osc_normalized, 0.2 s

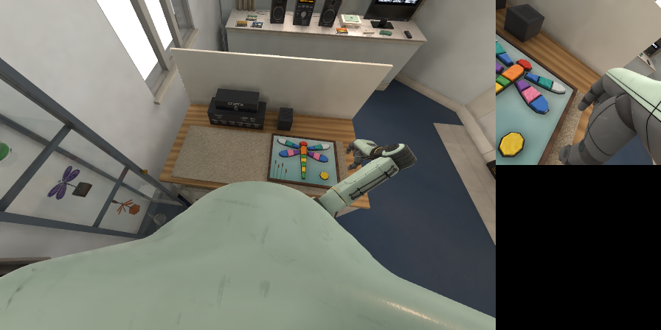R 553 -439 167, 0 0 -100, 100 -4 0, 46, tips 19 11 149, 19 101 150, 8 53 89, -13 48 79. Camera 94 7 866, 47 5 -88, 12 -99 0

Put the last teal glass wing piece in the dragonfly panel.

done
